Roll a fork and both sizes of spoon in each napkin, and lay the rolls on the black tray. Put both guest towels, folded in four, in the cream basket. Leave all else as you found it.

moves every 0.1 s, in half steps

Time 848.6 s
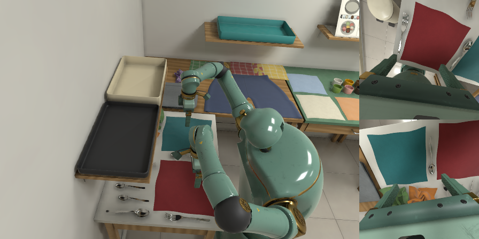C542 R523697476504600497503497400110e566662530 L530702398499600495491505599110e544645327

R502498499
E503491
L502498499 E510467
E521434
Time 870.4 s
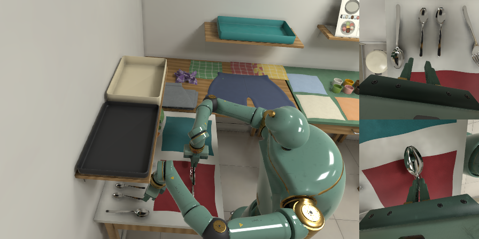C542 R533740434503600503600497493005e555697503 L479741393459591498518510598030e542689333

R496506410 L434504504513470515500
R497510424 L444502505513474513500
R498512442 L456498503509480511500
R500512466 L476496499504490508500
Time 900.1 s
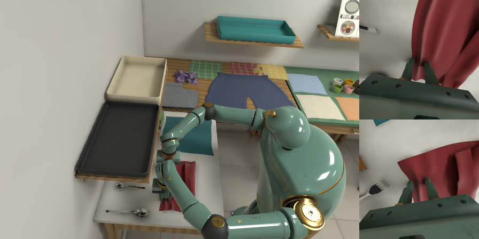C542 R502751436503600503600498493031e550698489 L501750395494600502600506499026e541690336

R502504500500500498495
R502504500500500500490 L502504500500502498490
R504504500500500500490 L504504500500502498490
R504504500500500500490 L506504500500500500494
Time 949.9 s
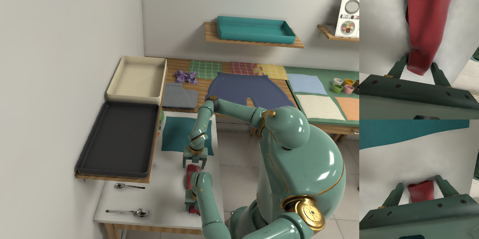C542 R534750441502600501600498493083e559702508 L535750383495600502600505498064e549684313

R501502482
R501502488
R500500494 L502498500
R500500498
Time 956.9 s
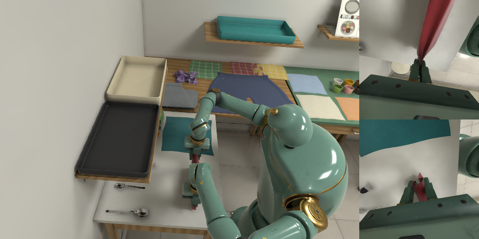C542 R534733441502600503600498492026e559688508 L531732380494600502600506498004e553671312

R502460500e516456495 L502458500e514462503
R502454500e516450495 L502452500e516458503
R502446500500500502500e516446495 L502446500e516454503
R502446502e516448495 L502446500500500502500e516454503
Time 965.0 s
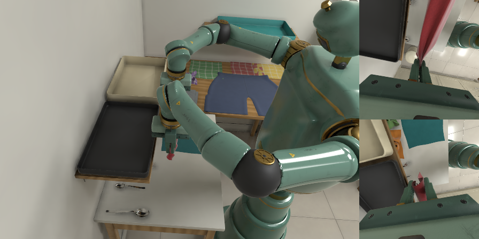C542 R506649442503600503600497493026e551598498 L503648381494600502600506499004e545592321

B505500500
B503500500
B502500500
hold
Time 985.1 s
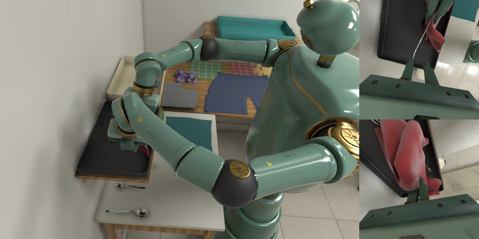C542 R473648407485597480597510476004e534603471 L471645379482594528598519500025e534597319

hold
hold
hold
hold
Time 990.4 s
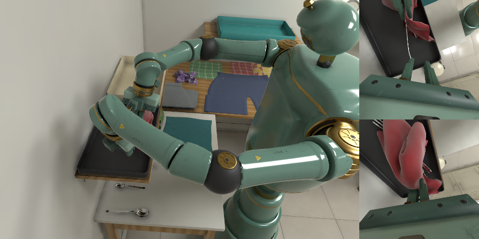C542 R473648408485597480596510475004e534603471 L468645377501594534581520444027e530602328

hold
hold
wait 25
L499502484494504504500
L497502484494508508500
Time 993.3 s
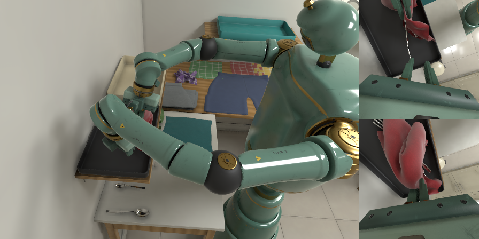C542 R473648408485597480596510475004e534603471 L468644377500594533579521442027e530602328

L497502484493516514500
L497502482491522521500
L495502482491524523500
L493502482491524523500
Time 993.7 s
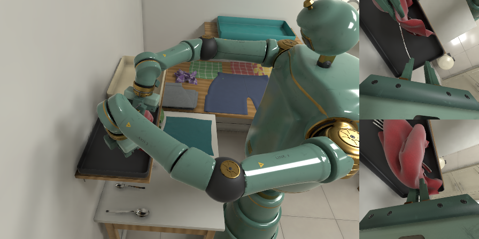C542 R473648408485597480596510475005e534603471 L467644376491595531565529430027e531603324

L493502484491526521500
L495500486489528521500e509498479
L495500486489530519500
L495500488489530517500
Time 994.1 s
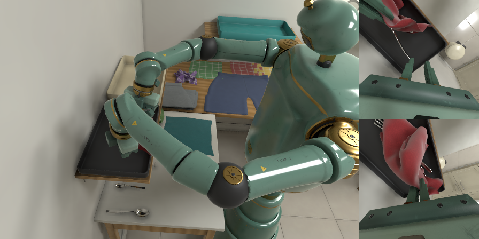C542 R473647409484597480596510475005e534603472 L466644376485594529545533417027e532603321

L495500490489530515500
L493498490489528515500
L495498490493522510500
L497498490494516508500
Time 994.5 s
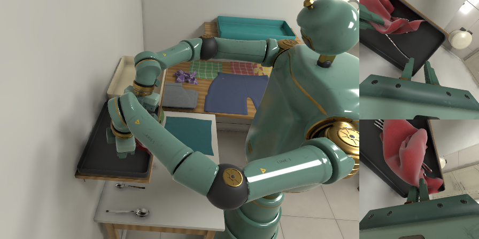C542 R473647409484597480596510474004e534603472 L465644376482595527526531409027e532604321

hold
hold
hold
hold
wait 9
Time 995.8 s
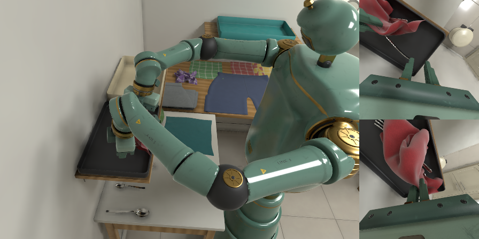C542 R473647409484597480596510474004e534603472 L465644376481595526523530408027e533604321

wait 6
L497498488
L497498486
L497498484
L497498482
L497498480
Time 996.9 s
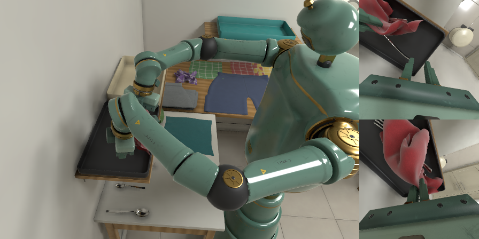C542 R473647408484597480596511474004e534603472 L465644375481595527523531408028e533604321

L497498480
L497498480
hold
hold
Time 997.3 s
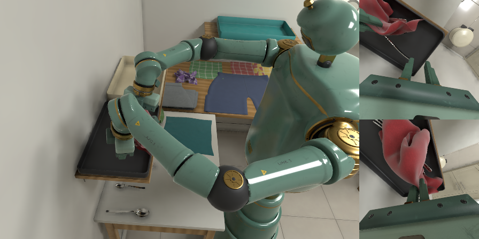C542 R473647408484596479596511474004e534603471 L465644375481594527523531408028e533605320

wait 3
L497500482500494500500
L499500484502486498500
L499500484504476494500
L501500486506470492500
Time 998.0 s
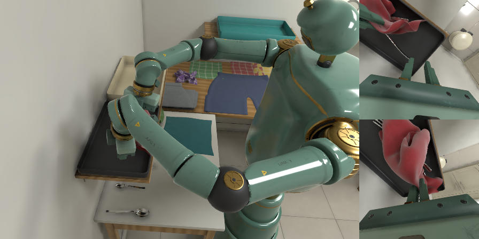C542 R473647408484597479596510474004e534603471 L466645375482594528529532410028e533605320

L503500488508466492500
L505500488508464492500
L505500490507464490500
R499498512502504500500 L503500490507464490500
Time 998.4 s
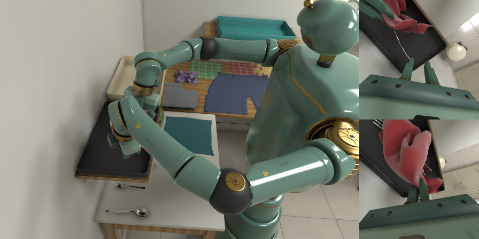C542 R473647408484597480596510475004e534603471 L467645375482593531553536423027e533604319

L504500492507464490500
R499500512 L506502492507464490500
L506502492507464490500
L506502492507466490500
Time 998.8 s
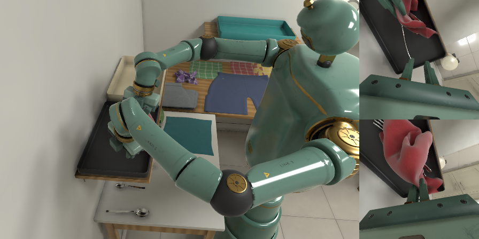C542 R473647408485597480596510474004e534603471 L469645376481593533572536441027e534604317

L506500492509466487500
L504500492509466487500e503490490
L504500492509466487500
L504500492509466487500
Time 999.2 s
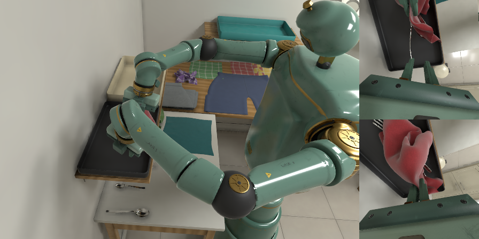C542 R473648408485597480596510474004e534604472 L470646377482591536587532462026e534603316

L504496492509466487500
L504498492509466487500
L502500492509466485500
L502502492507466486500
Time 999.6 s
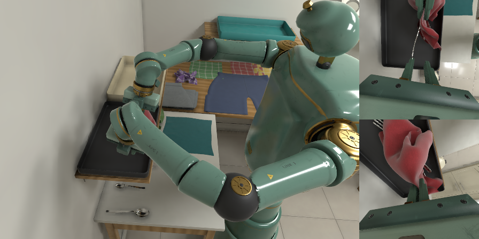C542 R473647408485597480596510475004e534603472 L471645378481590539595526485026e535603315

L502500494507466488500
R499498512 L502498494509466487500
L504498494509466487500
L502498492509468487500
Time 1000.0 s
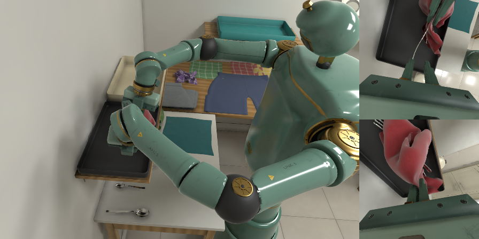C542 R473647409485597480596510475004e534603472 L471646379481589541598517509025e536603313

L502496492507472490500
L500496492506478494500
hold
L499496490502492498500
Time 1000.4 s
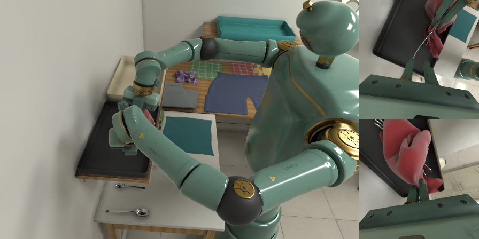C542 R473647409485597480596510475004e534603472 L472645379480588542597512521025e536602313

hold
L497498490
hold
hold
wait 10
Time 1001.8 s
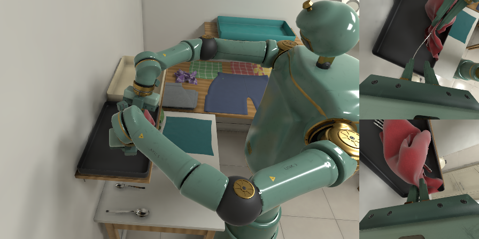C542 R473647409485597480596510475004e534603472 L472645380480588543597511522025e536602313

hold
hold
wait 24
L497498490500492498500
L497498490504486494500
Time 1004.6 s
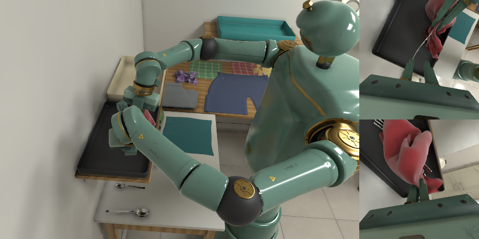C542 R473647409485597480596510475004e534603472 L472645380481588544597510523025e536603313

L498496492507476490500
L498496492511470485500
L498494492513468483500
L498494492515468483500
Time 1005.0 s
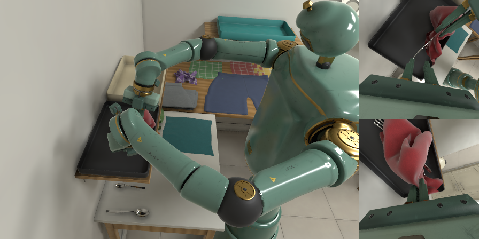C542 R473647409485597480596510475004e534603472 L472645380482586547593499538025e536603312

L500496492515468483500
L500496494513468483500
L498496494513468481500e509490487
L498494496513466481500
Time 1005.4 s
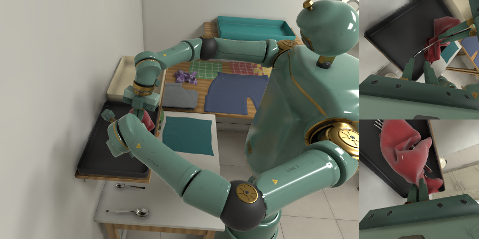C542 R473647410484597480596510473003e534603472 L472644380482583553580481557026e537603310

L500496498513468483500
L502498502513472483500
L498496502511472481500
L498496504509472479500
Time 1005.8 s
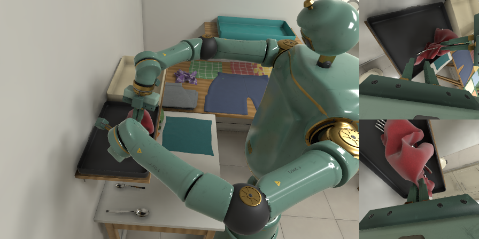C542 R473647410484597481596510473004e534603472 L471643381481581556562466570026e538602308

L498496504509474479500
L498496504509474479500
L498496502509474479500
L498494502509474479500
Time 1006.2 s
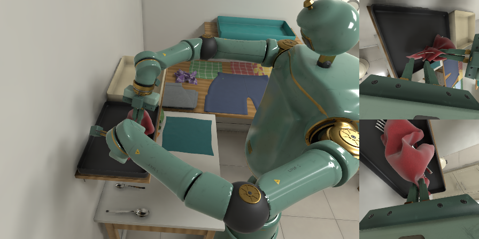C542 R473647410484597481596510473002e534603472 L471643381483580558541453578026e538602309

L498494504509474479500
L498496504509476481500
L500496502507480486500
L500496500505486490500
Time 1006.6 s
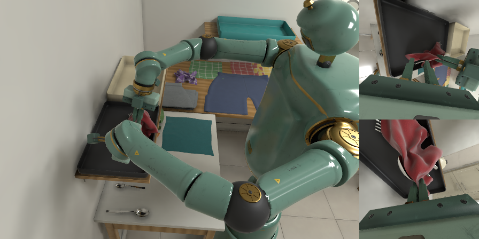C542 R473647410484597481596510473002e534603472 L470642382483578560522444580026e538601309

hold
L502500502500498498500
hold
hold
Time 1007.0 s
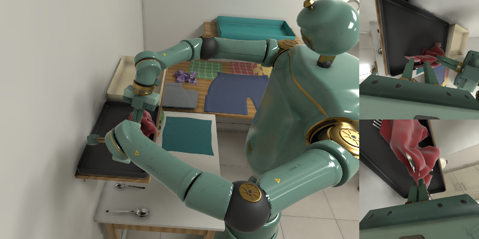C542 R473647410484597481596510473002e534603472 L470642382483578560519443580026e538601309

hold
hold
hold
hold
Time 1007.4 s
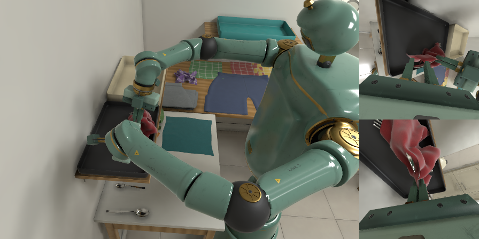C542 R473647410484597481596510473002e534603472 L470642382483578560519443580026e538601309

hold
hold
hold
hold
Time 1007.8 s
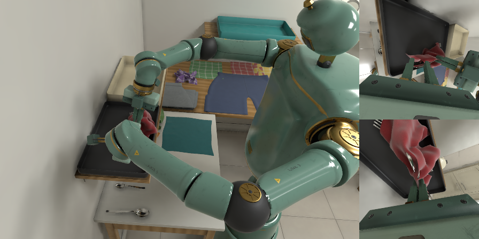C542 R473647410484597481596510473002e534603472 L470642382483578560519443580026e538601309

hold
hold
hold
hold
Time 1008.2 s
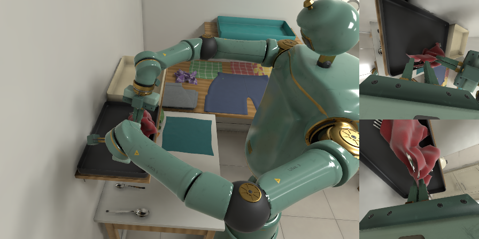C542 R473647410484597481596510473002e534603472 L470642382483578560519443580026e538601309

hold
hold
hold
hold
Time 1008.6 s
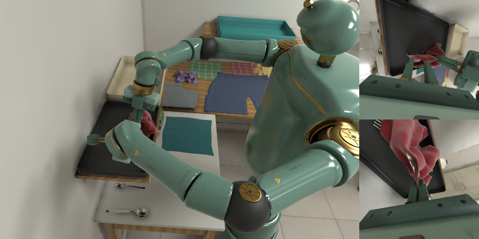C542 R473647410484597481596510473002e534603472 L470642382483578560519443580026e538601309

hold
hold
hold
hold
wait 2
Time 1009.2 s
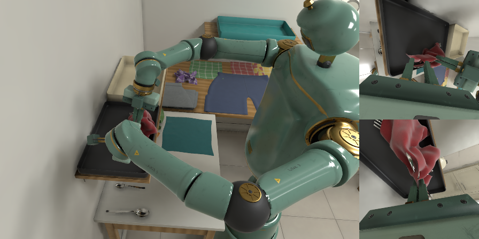C542 R473647410484597481596510473002e534603472 L470642382483578560519443580026e538601309

hold
hold
hold
L500492496498506504504
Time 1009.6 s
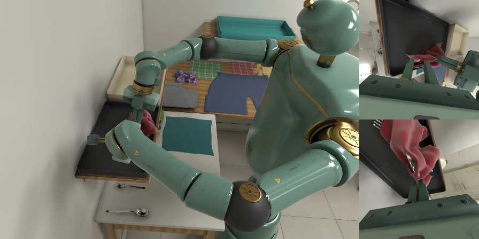C542 R473647410484597481596510473002e534603472 L470642382483579560520444580026e538601309

L500486492496512508500
L501480488495518514500
L503478488491524521500
L504482496489528523500
